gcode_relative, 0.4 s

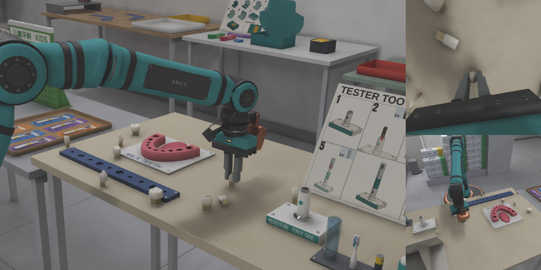R 849 4 834, 0 0 -100, -30 95 0, 16. Camera 93 -993 1404, 52 78 -34, 84 -54 2

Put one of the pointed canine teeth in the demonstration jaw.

G91 G1 X-0.8 Y5.2 Z21.1 A0.1 B0.0 C-0.5 S13.1
